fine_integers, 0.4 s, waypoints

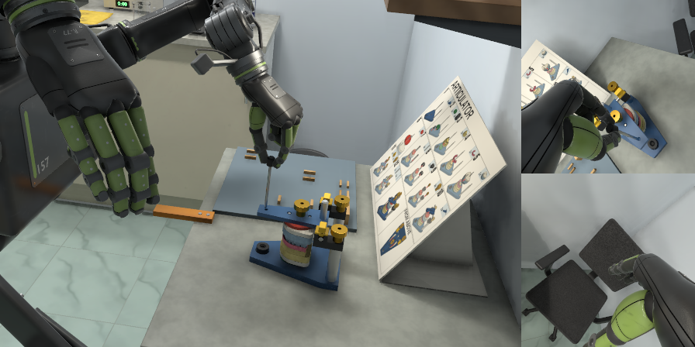R 357 -309 379, 0 0 -100, 86 -51 0, 96, tips 15 -12 123, 21 106 124, 4 106 125, -13 107 122, -28 104 102. L 446 84 208, -1 1 -100, -95 30 1, 1, tips 16 -36 124, 16 -60 125, 6 -45 63, -11 -43 56, -22 -42 51. Base. Camera 583 -726 645, -16 85 -49, 97 22 7
35665,-30931,37880,27252,15620,5,9600,1496,-1198,12308,2111,10566,12424,396,10619,12530,-1254,10669,12162,-2815,10436,10222,44617,8437,20827,18595,-25298,-127,95,1597,-3623,12395,1626,-5952,12514,612,-4483,6294,-1051,-4326,5576,-2189,-4169,5086,0,0,0

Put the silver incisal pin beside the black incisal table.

35680,-30921,37880,27244,15616,11,9600,1493,-1193,12310,2112,10562,12425,393,10616,12531,-1256,10666,12164,-2816,10434,10224,44645,8385,20094,18599,-25285,-118,0,1832,-4972,11916,1782,-4651,12079,608,-4493,6298,-1074,-4360,5548,-2136,-4107,5156,15,1,-1
